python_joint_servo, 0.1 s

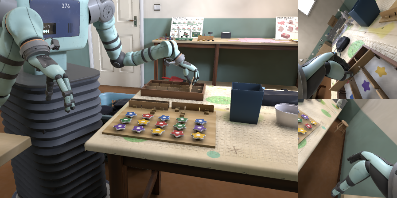R joints 24 15 -6 140 69 -151 83, 419 -196 171, 0 0 -100, 100 0 0, 81, tips 13 -10 103, 18 89 104, 3 89 105. L joints -8 29 29 117 45 -78 33, 373 526 58, 7 14 -99, -90 -41 -12, 0, tips 12 -35 104, 18 -44 105, 4 -45 105. Torso joints 192. Base. Camera 936 -476 364, -61 73 -32, 77 64 0
right.servo_j([0.411, 0.255, -0.113, 2.447, 1.212, -2.634, 1.450])
right.gripper.move(0.081)
right.move_thumb(0.013, -0.010, 0.103)
right.move_index(0.018, 0.089, 0.104)
right.move_middle(0.003, 0.089, 0.105)
left.servo_j([-0.147, 0.500, 0.510, 2.039, 0.782, -1.368, 0.581])
left.gripper.move(0.000)
left.move_thumb(0.012, -0.035, 0.104)
left.move_index(0.018, -0.044, 0.105)
left.move_middle(0.004, -0.045, 0.105)
torso.move(0.192)
base.move(0.000, 0.000, 0.000)

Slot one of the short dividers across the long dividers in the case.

left.servo_j([-0.144, 0.500, 0.512, 2.034, 0.794, -1.377, 0.588])
left.move_thumb(0.014, -0.055, 0.095)
left.move_index(0.017, -0.033, 0.100)
left.move_middle(0.004, -0.037, 0.100)
